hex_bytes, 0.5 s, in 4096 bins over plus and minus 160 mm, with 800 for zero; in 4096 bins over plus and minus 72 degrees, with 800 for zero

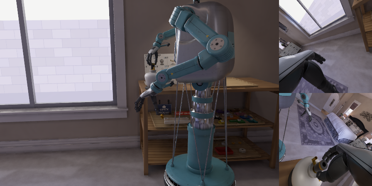R 104 152 1738, 1 100 1, -74 1 -68, 40, tips 16 19 124, 24 74 125, 6 74 125. L 38 349 1111, 0 100 0, 84 0 -54, 96, tips 15 12 123, 21 -106 124, 4 -106 125. Base. Camera 1097, 0 22 98, 100 2 0

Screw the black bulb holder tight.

80D8037FE7FC7FD2F0AA77F583E8008007CA8008007CC801800800800800800800000800800800800800800800800800800800800
